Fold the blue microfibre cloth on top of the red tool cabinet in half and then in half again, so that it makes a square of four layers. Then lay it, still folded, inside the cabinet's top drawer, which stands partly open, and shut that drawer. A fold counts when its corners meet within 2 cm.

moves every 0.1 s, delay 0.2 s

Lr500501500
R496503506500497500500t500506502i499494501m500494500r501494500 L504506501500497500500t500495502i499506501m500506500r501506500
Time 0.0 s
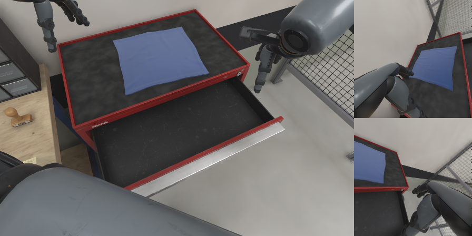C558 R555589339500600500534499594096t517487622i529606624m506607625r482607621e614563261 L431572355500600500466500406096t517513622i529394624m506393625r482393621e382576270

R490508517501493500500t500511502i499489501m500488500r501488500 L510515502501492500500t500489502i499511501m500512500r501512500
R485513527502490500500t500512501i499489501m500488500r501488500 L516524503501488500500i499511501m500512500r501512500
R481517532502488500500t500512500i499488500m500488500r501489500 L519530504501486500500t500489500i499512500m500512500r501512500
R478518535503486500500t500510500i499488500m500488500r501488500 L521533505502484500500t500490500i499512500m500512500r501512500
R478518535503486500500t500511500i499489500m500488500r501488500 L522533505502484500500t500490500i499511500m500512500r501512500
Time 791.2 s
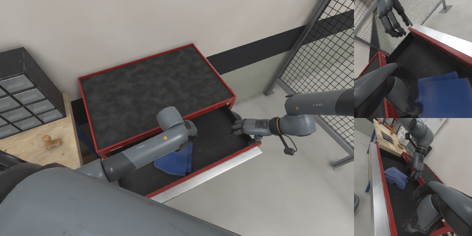C558 R566674332487599505408486536052t517512624i527580625m506581624r484582621e595554282 L505683335474597502412477457054t517488623i527417625m506417625r484417621e429621268

L494497485498488497500t501495499i500503499m500502499r500505500
L494496486498488497500t500499500i500503500m500503500
L494496485498488497500t500497500m500505500
L494497485498488498500i500501500m500501500
L494497485499488498500t501490499i500505499m500502499
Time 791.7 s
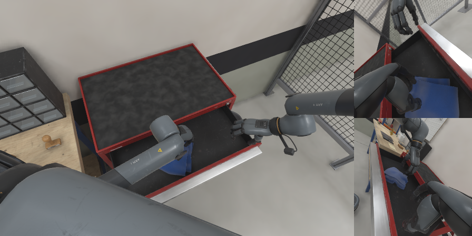C558 R566674332487599505408486536052t517512624i527580625m506581624r484582621e595554282 L502681327481598494424481438036t517479623i526427624m506427624r485428621e427622255

L494497486499488497500t500498500i500501500m500501500
L494499485498488497500t500496500i500504500m500502500
L494501485499488497500t499503501i500499501m500500501
L493505484500487497500i500499500
L493508483500487497500t500502500
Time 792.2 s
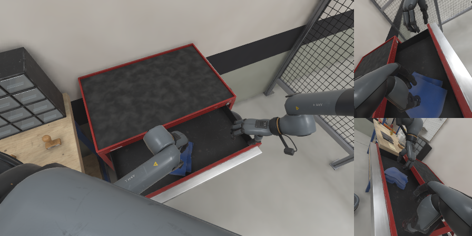C558 R566674332487599505408486536052t517512624i527580625m506581624r484582621e595554282 L499680318488598487439482423027t517474623i526431625m506430624r485429621e428621242

L492510483500488497500
L492512484500488497500
L493513484500488498500e499493482
L494515485500489498500e495494489
L494519488500492498500
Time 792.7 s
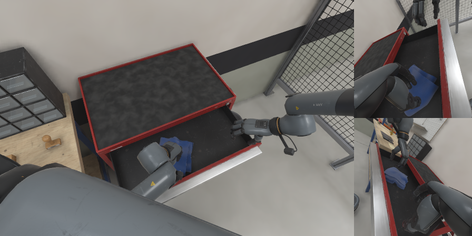C558 R566674332487599505408486536052t517512624i527580625m506581624r484582621e595554282 L495684309498599485458485410030t517476623i526430625m506430625r485429621e430618227

L497521494500496499500
L499522498
L500518500e499503507
L500512500e496502508
L500505500
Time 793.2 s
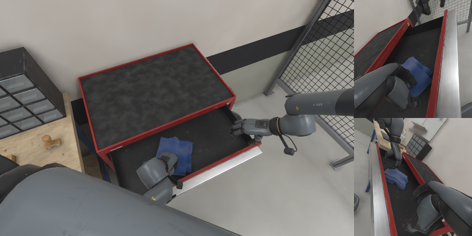C558 R566674332487599505408486536052t517512624i527580625m506581624r484582621e595554282 L493694305502599485469486406030t517476623i526430625m506430625r485429621e430617223

hold
hold
hold
L500502501
L501504502
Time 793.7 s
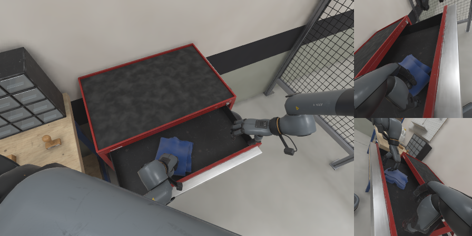C558 R566674332487599505408486536052t517512624i527580625m506581624r484582621e595554282 L493698304502599485469486406030t517476623i526430625m506430625r485429621e429617225

L503503503
L504501504
L504500504
L503500504
L502500502
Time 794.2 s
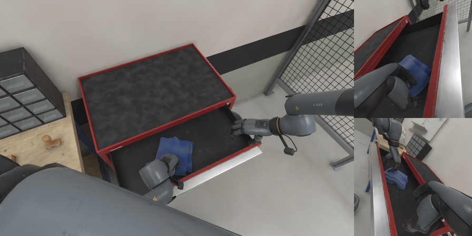C558 R566674332487599505408486536052t517512624i527580625m506581624r484582621e595554282 L494699306502599485469486406030t517476623i526430625m506430625r485429621e430618226

hold
hold
hold
R498501495499505499500t500494500i501506500m500506500r500505500 L500496500t500505500i500495500m500495499r500495500
R497502490499509498500t500489500i501512500m500511500r499511500 L500492500
R496501488499511498500t500485500i501516500m500515500r499515500 L500490500m500496500
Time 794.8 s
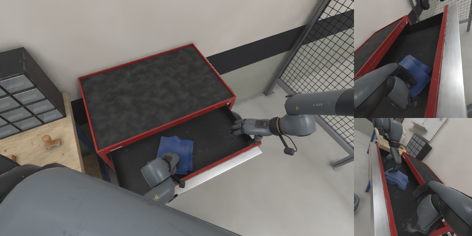C558 R566674332487599505408486536052t517512624i527580625m506581624r484582621e595554282 L495699307502599485469486406030t517476623i526430625m506430625r485429621e431618227

R496501488499511498500i501511500m500511500 L500490499
R496501488498511498500 L500490499
R496502488498511498500 L500491500
R496502489499511499500 L500491501
R495502488499512499500 L500491502
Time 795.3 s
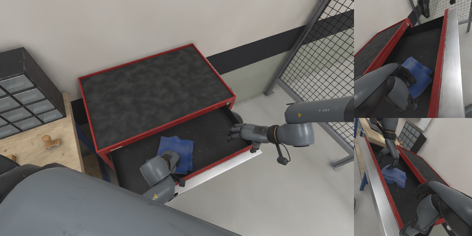C558 R564675326492600505416490553084t517497624i528597625m506597625r483597621e599551279 L495694307502599485469486406039t517481623i526425625m506425625r485424621e430618226

R496502489499512498500 L502492502500503500500
R496503489499510498500 L503493503501506501500
R495506491499508499500 L503493506502509501500
R495509492499507499500 L503493508503510502500
R495510493498506499500 L503493508503511502500
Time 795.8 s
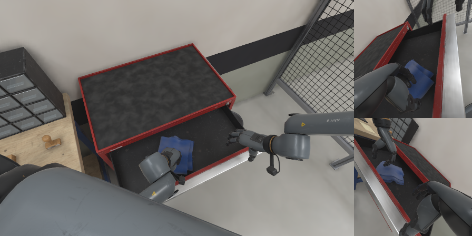C558 R562676320496600504429494570085t517496624i528597625m506597625r483597621e607552272 L496689308501599485465487407039t517481623i526425625m506425625r485424621e428618227

R496511494498505499500 L504493508502511502500
R496512495499504499500 L504493507502511502500
R497513496500504499500 L504493507503511502500
R498513498 L503493508503511501500
R500513498 L504493508502511501500
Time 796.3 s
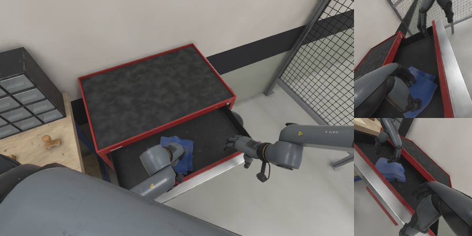C558 R560682316498600501437498578085t517496624i528597625m506597625r483597621e611560266 L498685312494599491447489416039t517481623i526425625m506425625r485424621e423619235

R499513500 L504493508502511502500
R499514500 L503494507502511502500
R499514500 L503494507502511502500
R500512500 L503494507502510501500
R501507500 L502496504
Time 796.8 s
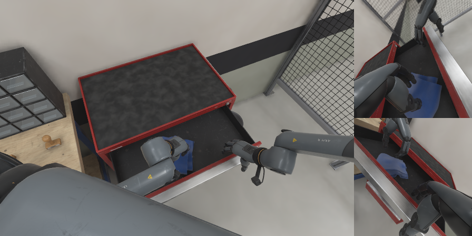C558 R559689315499600502438498579085t517496624i528597625m506597625r483597621e610568264 L500682316490599497431491428039t517481623i526425625m506425625r485424621e419618244

L501498501501502500500
hold
hold
hold
R501500498
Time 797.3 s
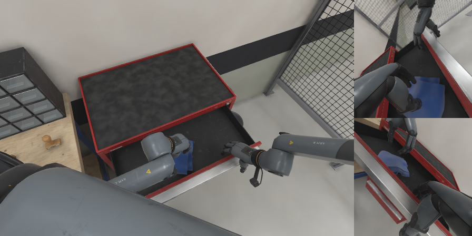C558 R560693315499600502439498579085t517496624i528597625m506597625r483597621e609571265 L500680318488599501424492435039t517481623i526425625m506425625r485424621e417618249

R502500496
R502500495
R502500495
R502500494
R503500494
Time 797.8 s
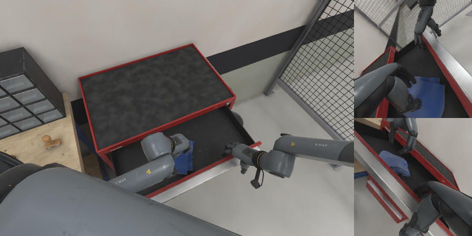C558 R560693314499600502438498579085t517496624i528597625m506597625r483597621e610571263 L500680318488599501424492435039t517481623i526425625m506425625r485424621e417618249

R503500495
R502500495
R502500493
R503500492i499495501
R503500491i499494502
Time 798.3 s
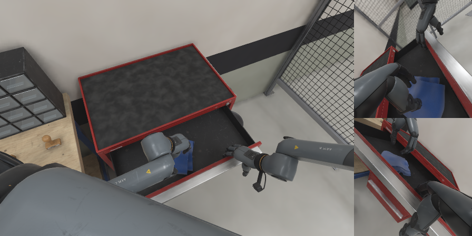C558 R562693311499600502439498579087t517496624i529601624m506597625r483597621e612571260 L500680318488599501424492435039t517481623i526425625m506425625r485424621e417618249

R503500491i499493502
R503500492i499492502
R503500492i499492502
R503501492i499492501
R503501492i499492501
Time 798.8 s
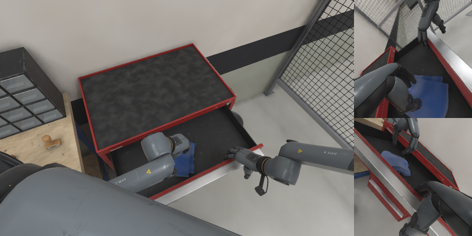C558 R563693309499600502439498579087t517496624i528600624m506598624r483597621e614572258 L500680318488599501424492435039t517481623i526425625m506425625r485424621e417618249

R504500492i499492501
R504500492
R504501492
R503501493i499493501
R503500493
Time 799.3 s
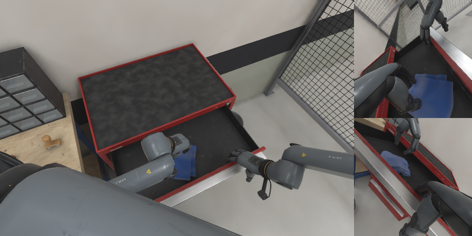C558 R564693306499600502439498579085t517496624i528598625m506598625r483597621e616571255 L500680318488599501424492435039t517481623i526425625m506425625r485424621e417618249

R504500492
R504500492
R504500492
R504500492
R504501492i499493501
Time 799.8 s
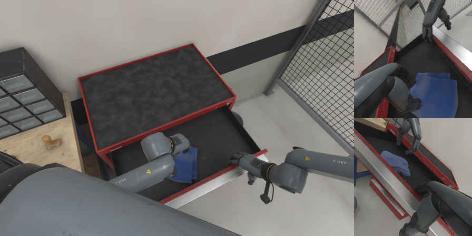C558 R566693303499600502439498579085t517496624i528597625m506598625r483597621e617571252 L500680318488599501424492435039t517481623i526425625m506425625r485424621e417618248

R503501493
R503500495
R502500496
hold
hold
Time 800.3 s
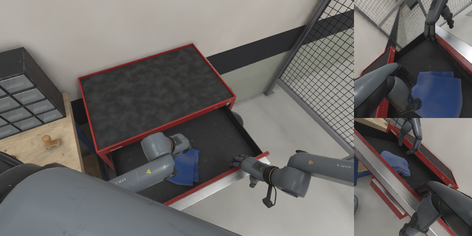C558 R567693300499600502439498579085t517496624i528597625m506598625r483597621e618571250 L500680318488599501424492435039t517481623i526425625m506425625r485424621e417618249

R499496502i500495501m500498500r500499500 L502501502501504499500t500501500i500499500m500499500
R497492506t500506500i500499500m500493500r501493500 L504501505503509499500t500503500i500498500m500498500r500498500
R497488507500499500500t500511500m500488500r501489500 L504501507504512499500i500498500
R498487505500498501500t500510500i500503500m500488500r501489500 L504501507503512498500
R500486503500497501500t500510500i500502500m500494500r501490500 L504502507503512498500
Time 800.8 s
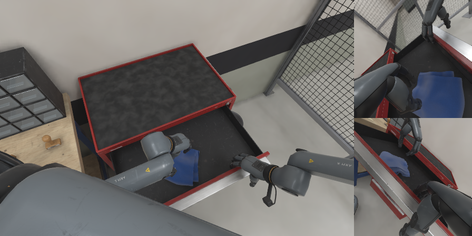C558 R566691302499600502439498579081t517497624i528594625m506595624r483595621e618570251 L501680319489599504420493440041t517482623i526425625m506424625r485424621e416617251

R500485501500497501500t500503500m500495500r500495500 L504502507503512498500
R501485501501497501500t500502500i500501500m500496500r500497500 L504502507503512498500
R501485500501496501500t500502500m500497500r500499500 L504501507504512498500
R501485500500496500500 L504501507504512497500
R500486502500496500500t500503500i500501500 L504502507503511497500
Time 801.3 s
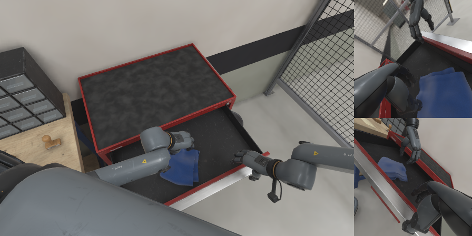C558 R566683303497600503435496576065t517509624i528597625m506583625r484582621e618562255 L504681323494599512409499460044t517484623i526423625m506423625r485423621e412615261

R499490505501495501500t500501500i500498500m500499500r500503500 L503502508503511498500
R499494508501493502500t500513498i499491501m500495499r500502500 L504502507503512498500
R500498511501492503500t500501500i500496500m500499500r500499500 L504502506503512498500
R499500514501491503500i499494499m500501500 L503504506503512498500
R498502514502490503500i499492499 L503505505502512498500
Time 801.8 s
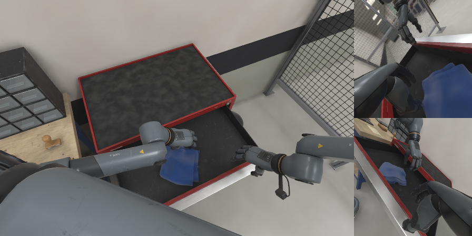C558 R566677305495600504428494569058t517514624i528595625m506580624r484583621e616554260 L506682328502598519402505481044t517484623i526423625m506423625r485423621e409610272

R498502513502490502500i499490500 L502505505501512497500
R498501512502491502500t500508499i500498501m500498500 L501506504501512497500
R498501513502491503500t501520496i500494500m500494499 L502506503501513497500
R499502513501491503500t500499499i500501499m500501500 L502507503501512497500
R499502513501491502500t500492500i500497499 L502507504501512497500
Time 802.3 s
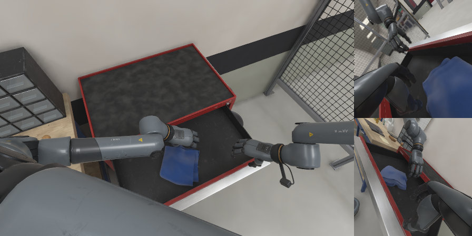C558 R565677312489599506417488555052t517514624i527584625m506580624r484581621e609553270 L508685330511597522401510504044t517484623i526423625m506423625r485423621e407603286

R498501513502491502500t499487502i500499500 L502507504500512498500
R498502513502491503500 L502506505501512498500e519470542
R499502513502492503500 L500506506501511498500e518479530
R499501511502493502500 L501505505501510499500
R499500507501495501500 L503502500500507499500
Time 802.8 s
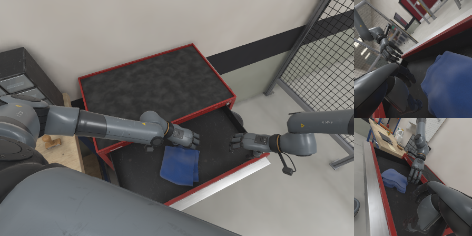C558 R564678320483598506410482539052t517513624i527581625m506581624r484581621e603557276 L510689332521596521405515527044t517484623i526423625m506423625r485423621e413590306

L501501498499503499500
hold
hold
L500500499
hold
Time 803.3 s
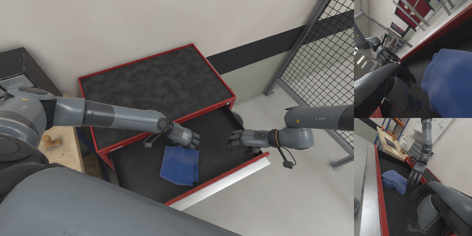C558 R563679323481598506407480532053t517512624i527581625m506581624r484581621e600559278 L510690334525595520409516537044t517484623i526423625m506423625r485423621e416590308

L501502499t500497500i500501500m500501500r500502500
L501507497t500493500i500503500m500502500
L501512496t500498500i500501500m500501500
L502514496500499499500t500501500
L502513497
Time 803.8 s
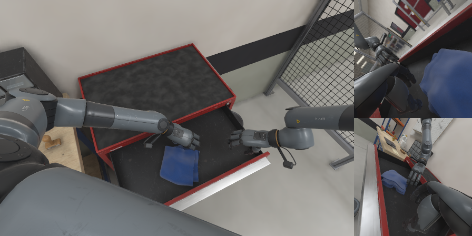C558 R563679323481598506407480532053t517512624i527581625m506581624r484581621e600559277 L511691333525595519409516537041t517481623i526424625m506424625r485424621e416591307

L501511499
L500508500
hold
L499501500
hold
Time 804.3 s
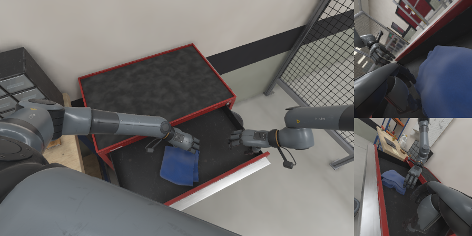C558 R563679323481598506407480532053t517512624i527581625m506581624r484581621e600559277 L511698332525595519408517536041t517482623i526425625m506424625r485424621e419597304

hold
hold
L500503500t500504500i500496500m500496500r500496500
L499507500
L499508500
L499506501
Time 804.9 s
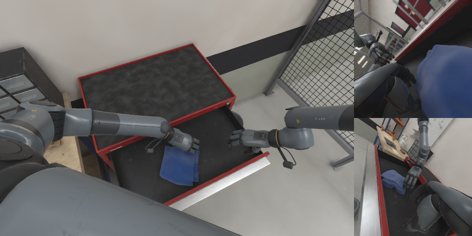C558 R563679323481598506407480532053t517512624i527581625m506581624r484581621e600559278 L511699332525595520408517536044t517483623i526423625m506422625r485423621e419597304

L499504500
Lt500502500
hold
hold
L499501500499500499500t501502501
L499502500498500497500i500499500
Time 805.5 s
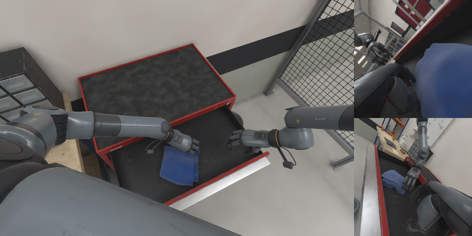C558 R563679323481598506407480532053t517512624i527581625m506581624r484581621e600559278 L511701332525595520408517536048t516485623i526421625m506421625r485421621e420599303

L499502500499500497500t501502501
Lt501502500
hold
L500502500
Lt502506500i500497501m500497500r500497500
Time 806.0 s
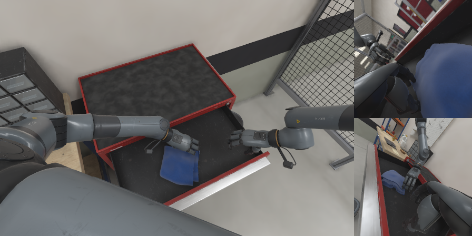C558 R563679323481598506407480532053t517512624i527581625m506581624r484581621e600559278 L511701333528594519409520536049t516485624i527420625m506420625r485421621e420601301

Lt502510500i501492500m500494500r499494500
L501502499t502511500i501492500
L502502499t501511500i501493500
L501502499
Lt501508500i500501500
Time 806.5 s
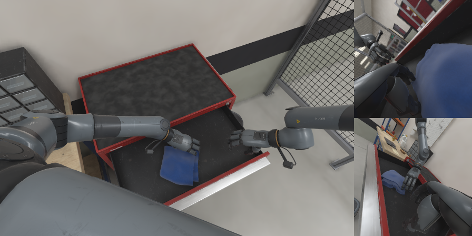C558 R563679323481598506407480532053t517512624i527581625m506581624r484581621e600559278 L512701332528594519409520536060t517491624i527413625m506415625r484415621e420601301

Lt501503500i500499500r500501500
Lt501493500i500502500m500502500r500503500
Lt501485499i500505500m500504499
Lt501479498i499510500m500506499
Lt501485498m500506499r500503500
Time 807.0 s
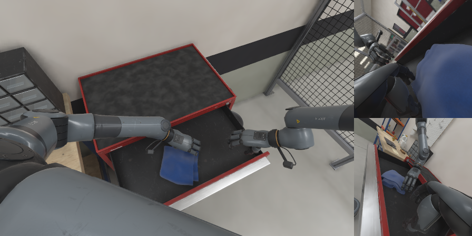C558 R563679323481598506407480532053t517512624i527581625m506581624r484581621e600559278 L512701332528594519409520536061t516491624i527412625m506416625r484416621e420601301

Lt501493499i500506499m500506500r501507500
Li500504499m500506500r501509500
Lt500500501i500503500r501508500
Lt500502501m500503500
Lm500502500r500503500
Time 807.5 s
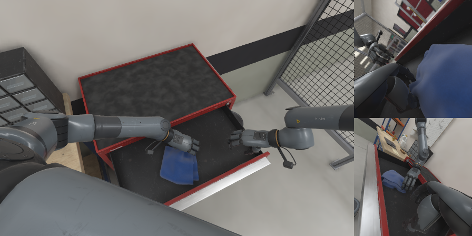C558 R563679323481598506407480532053t517512624i527581625m506581624r484581621e600559278 L512702332528594518409520536035t517475622i526422624m506425624r485425621e420602300

L500499500t500503501i500499500m500500501r500500499
L500498500t500510501i500495500m500493501r499493500
L500497500t500516501i501491500m500487501r499487500
L500496500t500516500i501491500m500487500r499486500
L500495500t500512500r499490500e498495505
L500493500t500505500e497493505
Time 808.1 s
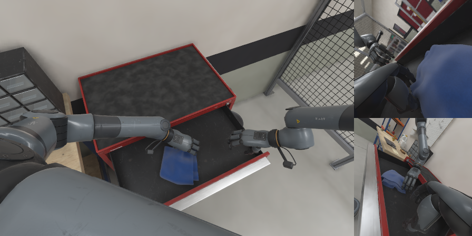C558 R563679323481598506408480532053t517512624i527581625m506581624r484581621e600559278 L512701332529594518409521536048t517484624i527418625m506421625r485422621e420601301

L500491500i500499500e496492505
L500489500
L500485500
L500482500
L500483500
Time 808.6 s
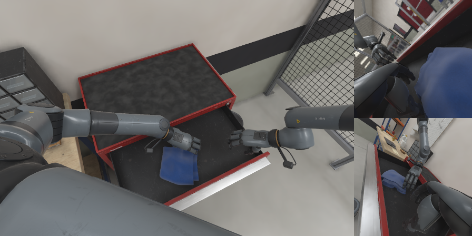C558 R563679323481598506407480532053t517512624i527581625m506581624r484581621e600559277 L512697332528594518409520536066t517495624i527413625m506412625r484412621e418597303

L500484500
L500488500
hold
L500499500
hold
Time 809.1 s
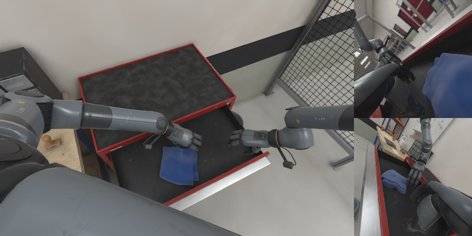C558 R563679323481598506407480532053t517512624i527581625m506581624r484581621e600559278 L512688332528594518409520536066t517495624i527413625m506412625r484412621e414591306

Lt500501500m500501500
R502500501500501500500 L499499499499498501500t500496500i499506500m500506500r501506500
R504499503500502500500 L496498497499494503500t500490500i499511500m500512500r501511500
R505498504500503499500 L495496495498492504500i499511500m500512500r501511500
R505498504500503499500 L496495492497492503500t500491500i499512500m500512500r501512500e490499494
R505498504500503499500 L497495490497491503500t500491500i499505500m500505500r500505500e482518474
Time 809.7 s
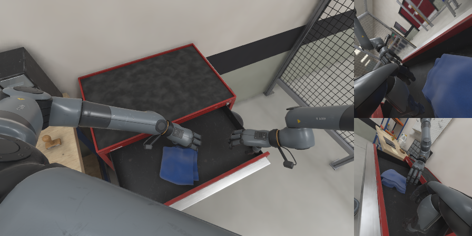C558 R564679323481598506408480533053t517512624i527581625m506581624r484581621e600559277 L511688331525595519407519532057t517491624i527418625m506418625r484417621e414588308

R506497504500504499500 L494496491498490504500t500491500i500505500m500504500r500505500
R506496504500504499500 L493495493498489504500t500497499i500504499m500503499
R507497505500504499500 L493495493498488505500t500499500i500502500m500502500
R508498506499504500500 L493495493498488505500t500497499i500502500m500501500
R508498506499504500500 L493496493497488505500t501489498i500505499m500502499
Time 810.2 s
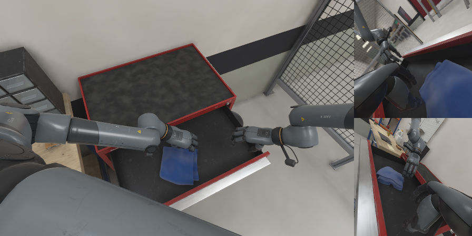C558 R567677326483598507410481539053t517512624i527581625m506581624r484581621e601558277 L508685327515597517402513514032t517478624i526429625m506429625r485428621e407594297

R507498506500504499500 L494497493497489505500t500498500i500501500m500501500
R508497506500505499500 L493499491497489504500i500498500m500499500
R509497507499505499500 L490500489496488503500
R510496508499506498500 L490501487495488502500
R510496508500506498500 L490502487495489502500
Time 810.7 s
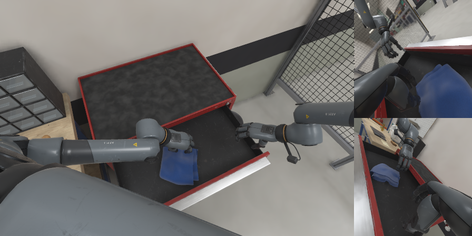C558 R571676329485598508413483547053t517512624i527581625m506581624r484581621e602557276 L503683323503599513400504492027t517474623i525432624m506431624r485429621e403601282

R510496508500506499500 L490503487495489502500
R511497509500506499500 L491503486495488502500
R511498509499506499500 L491504486495488502500
R511499509499507499500 L490504486495489502500
R510500509499507499500 L490503487496489502500
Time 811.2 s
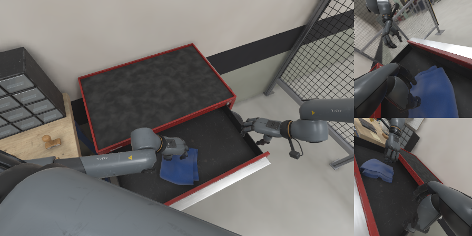C558 R577674334488599508419485556053t517512624i527581625m506581624r484581621e602555276 L498684316497600503405498470030t517476624i526430625m506430624r485429621e401605270

R510501509499507498500 L489503487495488502500
R510502509499507499500 L490503487495488502500
R510502509500507499500 L490504487495489502500
R511502509499508499500 L492507489496490502500
R512502511499509498500 L493512491496492502500
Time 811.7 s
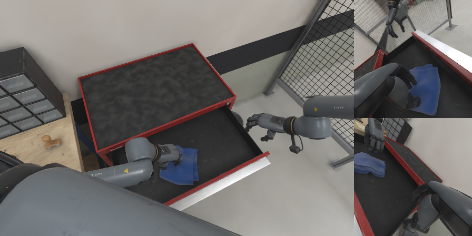C558 R583674339491599508427488567053t517512624i527581625m506581624r484581621e602556277 L492686308494600493414491450030t517476624i526430625m506430624r485429621e401607258

R514503512499510498500 L495517494498495501500
R515503513498510498500 L498521497
R512502511499508499500 L500521499
R509501509500507499500 L500516500
R506501505 L500510500
